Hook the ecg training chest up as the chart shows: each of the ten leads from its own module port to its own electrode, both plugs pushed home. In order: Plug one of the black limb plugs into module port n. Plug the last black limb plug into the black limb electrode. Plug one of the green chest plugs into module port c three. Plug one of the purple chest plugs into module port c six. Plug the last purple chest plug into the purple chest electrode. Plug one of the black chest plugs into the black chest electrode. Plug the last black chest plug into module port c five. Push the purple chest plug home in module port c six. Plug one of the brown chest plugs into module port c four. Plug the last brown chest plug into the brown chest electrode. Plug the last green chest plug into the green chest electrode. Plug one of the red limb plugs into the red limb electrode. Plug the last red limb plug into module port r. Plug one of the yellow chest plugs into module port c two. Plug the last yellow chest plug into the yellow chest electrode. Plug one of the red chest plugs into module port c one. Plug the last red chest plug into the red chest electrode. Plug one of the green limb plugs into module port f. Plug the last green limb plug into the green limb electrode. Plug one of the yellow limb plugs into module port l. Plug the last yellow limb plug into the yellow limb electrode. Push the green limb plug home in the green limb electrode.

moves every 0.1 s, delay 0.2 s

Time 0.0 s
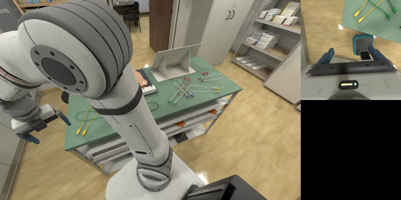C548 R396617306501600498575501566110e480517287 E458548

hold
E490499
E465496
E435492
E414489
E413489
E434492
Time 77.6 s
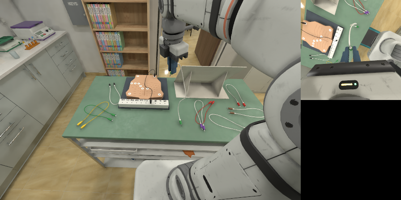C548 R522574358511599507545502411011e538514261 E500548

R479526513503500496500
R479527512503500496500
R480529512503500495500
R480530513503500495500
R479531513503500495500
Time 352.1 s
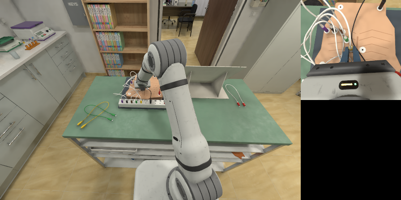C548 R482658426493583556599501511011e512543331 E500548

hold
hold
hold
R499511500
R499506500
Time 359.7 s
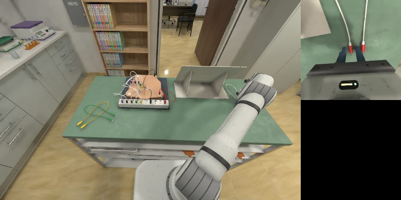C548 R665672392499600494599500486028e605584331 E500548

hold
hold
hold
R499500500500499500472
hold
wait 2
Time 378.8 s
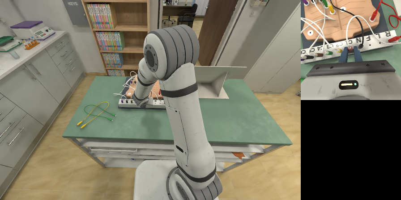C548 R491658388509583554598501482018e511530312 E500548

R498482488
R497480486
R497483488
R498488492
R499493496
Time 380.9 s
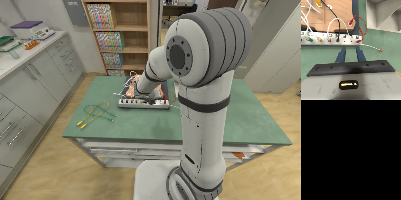C548 R509641376533582546592462502032e521520295 E500548

R527500499489495486500
R526500498489494487500
R526501498488494488500
R527501498487495488500
R526500498486495489500
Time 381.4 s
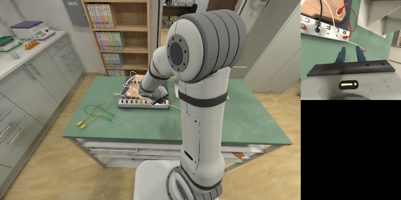C548 R524642375549579535578442521032e522522299 E500548

R525500497486495490500
R526501497486495490500
R526501498485495491500
R524501498484495492500
R524501497484495492500
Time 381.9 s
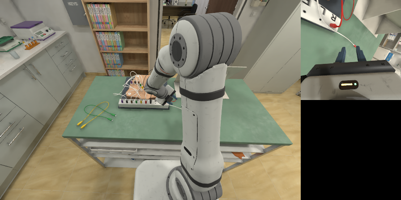C548 R538643372562576521563436544032e523523304 E500548

R524501497484495493500
R525502498484496494500
R525503498483496495500
R524503500483496496500
R525503499483496497500
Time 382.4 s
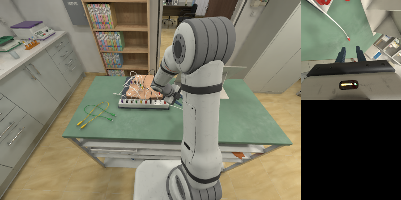C548 R552643370570571505550446568032e526526311 E500548

R525503498482496497500
R525502498482496498500
R525500500483497499500
R525500499483497499500
R524504498482497500500
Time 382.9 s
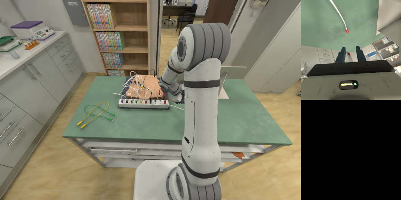C548 R566644369574566487541470586032e531531319 E500548

R522517497484497501500
R519530498487498501500
R511536498492499500500
R503536499
R500528499500499500500
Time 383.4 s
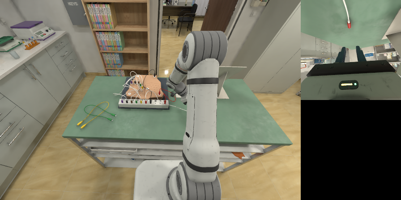C548 R578650367575560472537497593032e536539330 E500548

R500518499
R499510500
hold
R499501500
hold
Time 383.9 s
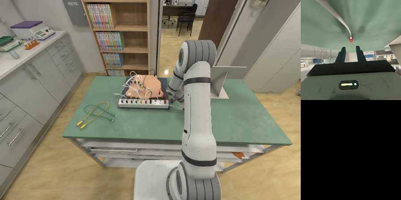C548 R579663367575559471536500593032e537547338 E500548

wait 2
R500501500
R499504500
R499507501500501500500
R500508501
R501508501
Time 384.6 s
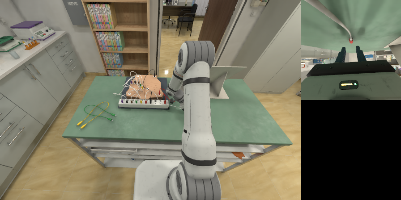C548 R579664367575559471536499593032e537547339 E500548

R501509500500501500500
R501508501
R501507501
R500505500
R500504500
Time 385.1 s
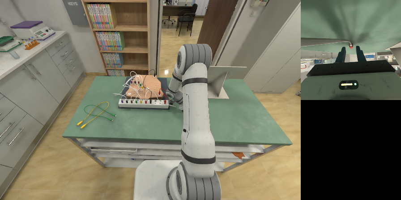C548 R579669368575559470538500592032e537551342 E500548

R500502501501500500500
R500501500
hold
hold
R500500499500500500468
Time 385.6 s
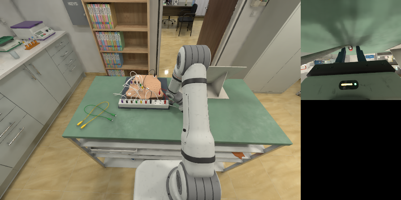C548 R579671368575560470538499592032e537552343 E500548

hold
hold
R500500500
hold
hold
hold
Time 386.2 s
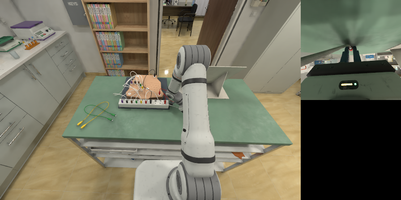C548 R579671368575559470538499593012e537552343 E500548

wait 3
R497489501
R494477503501501500500
R489466503505503500500
R487461504509505499500
R488466503513507498500
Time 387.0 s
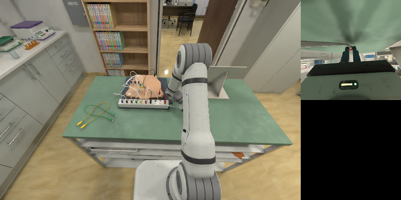C548 R578666368574560470538498592011e536549340 E500548

R490475502516509498500
R491479502517509498500
R491480502517509498500
R491480501516510499500
R491481500516510500500
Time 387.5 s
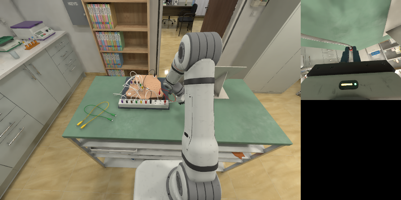C548 R571651370573564476550475583011e534537328 E500548

R491481500516510500500
R491481501516509500500
R491481501516509500500
R492481500516510500500
R492480500516510501500
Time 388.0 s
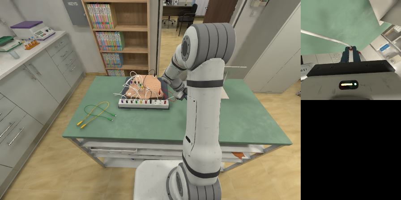C548 R566641372570570484562452562011e533530318 E500548

R491479502516510501500
R491480502516510502500
R491480503516510502500
R492479502516511502500
R492478502516511502500
